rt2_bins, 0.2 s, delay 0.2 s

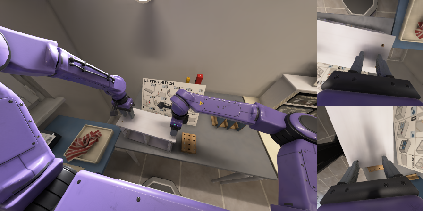R 407 -10 199, 0 3 -100, 100 -9 0, 68. L 428 256 201, -1 -8 -100, 8 99 -8, 38. Base. Head 12 50. Camera 125 16 700, 63 13 -77, 21 -98 0

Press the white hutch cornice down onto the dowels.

0 128 140 127 126 128 128 99 128 125 126 132 127 127 204 128 128 128 128 128
